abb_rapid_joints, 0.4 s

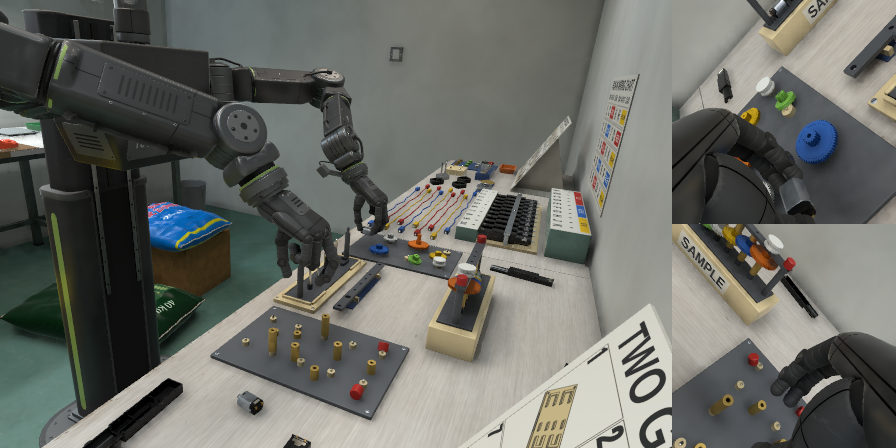R joints 109 50 -122 106 -116 46 -120, 569 -201 118, 0 0 -100, 98 18 0, 35, tips 13 15 104, 20 63 106, 6 63 105, -8 34 56, -18 33 50. L joints 95 59 -118 118 42 -51 75, 505 215 46, 0 0 -100, -99 12 0, 22, tips 12 -18 105, 20 -53 106, 6 -54 106, -8 -34 50, -18 -34 45. Torso joints 654. Base. Camera 829 -677 377, -39 86 -33, 90 43 6
T_ROB_R: MoveAbsJ [109.2,49.8,-122.2,106.2,-116.2,45.9,-120.0], vmax, fine, tool0;
T_ROB_R: g_MoveTo 35.4;
T_ROB_R: Set_thumb [12.7,15.3,104.4];
T_ROB_R: Set_index [20.0,63.4,105.6];
T_ROB_R: Set_middle [5.7,63.2,105.2];
T_ROB_R: Set_ring [-8.3,34.0,55.6];
T_ROB_R: Set_little [-17.6,33.1,50.1];
T_ROB_L: MoveAbsJ [95.0,58.7,-117.8,118.4,41.9,-51.4,74.5], vmax, fine, tool0;
T_ROB_L: g_MoveTo 22.5;
T_ROB_L: Set_thumb [11.7,-18.2,104.9];
T_ROB_L: Set_index [20.0,-53.0,105.9];
T_ROB_L: Set_middle [5.6,-53.6,105.6];
T_ROB_L: Set_ring [-8.2,-33.6,50.2];
T_ROB_L: Set_little [-17.8,-33.6,45.1];
Set_torso [654.0];
Set_base [0.0,0.0,0.0];

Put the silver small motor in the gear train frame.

T_ROB_R: MoveAbsJ [112.6,53.6,-119.7,110.1,-114.4,44.5,-122.3], vmax, fine, tool0;
T_ROB_R: g_MoveTo 35.2;
T_ROB_R: Set_thumb [12.8,15.1,104.4];
T_ROB_R: Set_index [19.9,63.4,105.6];
T_ROB_R: Set_middle [5.6,63.3,105.1];
T_ROB_R: Set_little [-18.2,33.2,49.5];
T_ROB_L: MoveAbsJ [102.8,61.3,-116.6,119.8,55.4,-49.8,70.4], vmax, fine, tool0;
T_ROB_L: g_MoveTo 8.0;
T_ROB_L: Set_thumb [12.6,-29.9,102.9];
T_ROB_L: Set_index [18.9,-47.2,104.5];
T_ROB_L: Set_middle [5.4,-49.1,104.0];
T_ROB_L: Set_ring [-8.2,-34.6,47.9];
T_ROB_L: Set_little [-17.8,-34.7,42.9];
Set_torso [649.7];
Set_base [0.0,-0.1,0.0];
